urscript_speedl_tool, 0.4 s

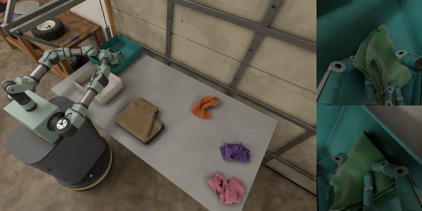R -350 1104 1234, 28 74 61, -31 67 -68, 40, tips 0 -54 147, 13 6 146, -14 6 147. L -447 1109 1282, 42 74 51, 49 -67 56, 41, tips 0 54 146, 13 -8 146, -14 -8 147. Base. Camera 1959, 0 83 56, 100 0 0

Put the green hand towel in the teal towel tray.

speedl(in_tool([0.000, 0.000, 0.000, 0.00, 0.00, 0.00]), a=5) # right
rq_move(182) # right
set_thumb([0.000, 0.000, 0.000]) # right
set_index([0.000, 0.000, 0.000]) # right
set_middle([0.000, 0.000, 0.000]) # right
speedl(in_tool([0.000, -0.030, -0.029, 0.31, -0.02, -0.01]), a=5) # left
rq_move(183) # left
set_thumb([0.000, 0.000, 0.000]) # left
set_index([0.000, 0.000, 0.000]) # left
set_middle([0.000, 0.000, 0.000]) # left
set_base([0.000, 0.000, 0.000])
